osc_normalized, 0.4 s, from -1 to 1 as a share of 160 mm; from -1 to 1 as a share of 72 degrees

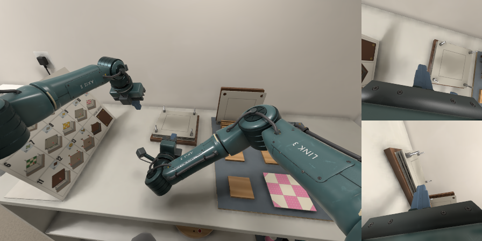R 562 -81 62, 93 -35 -13, 10 -10 99, 0. L 694 44 138, 37 -22 -90, -34 -94 9, 0. Base. Head -12 38. Camera 114 -17 495, 77 -16 -61, -20 -98 0

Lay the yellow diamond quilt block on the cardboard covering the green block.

[-0.164, -0.159, 0.092, 0.184, 0.075, -0.015, 1.00, -0.066, -0.046, -0.006, 0.000, 0.000, 0.000, 1.00, 0.000, 0.000, 0.000, 0.000, 0.000]
